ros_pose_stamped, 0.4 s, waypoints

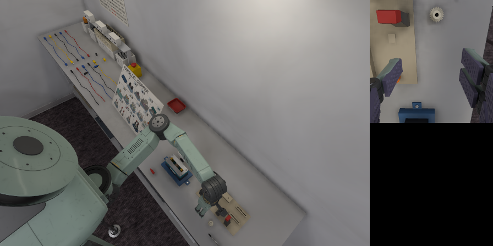R 507 -340 120, 1 0 -100, -99 11 -1, 71. Base. Camera 232 -424 1094, 45 39 -81, 68 -73 3
pose: {position: {x: 0.5068, y: -0.3404, z: 0.1195}, orientation: {x: -0.666, y: 0.746, z: -0.004, w: 0.001}}
gripper: {position: 0.0715}
base: {forward: 0.0000, left: 0.0000, turn_left: 0.000}

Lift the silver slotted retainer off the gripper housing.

pose: {position: {x: 0.5512, y: -0.1972, z: 0.1188}, orientation: {x: -0.666, y: 0.746, z: 0.001, w: 0.002}}
base: {forward: 0.0000, left: 0.0001, turn_left: 0.000}
